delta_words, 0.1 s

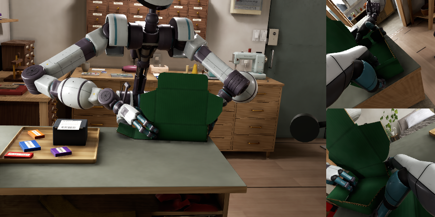R -9 466 1533, 88 47 5, 6 0 -100, 119, tips 20 -26 144, 30 145 144, 6 142 147. L 201 476 1537, 0 100 0, 100 0 7, 14, tips 21 -42 152, 30 -75 153, 6 -78 153. Base. Camera 1361, 1 24 97, 100 -6 0

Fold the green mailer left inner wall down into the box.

R right 1t498499499i500499500m500500499 L up 1 away 1 tipaway 0 close 14t505468487i500517494m500509497 B500500500
